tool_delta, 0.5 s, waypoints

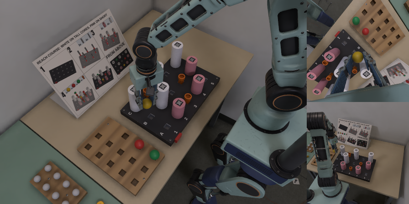R -23 738 508, -2 100 -1, -91 -2 -41, 37. Camera 929, 0 82 57, 100 0 0

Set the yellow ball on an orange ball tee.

R477344482502500500490
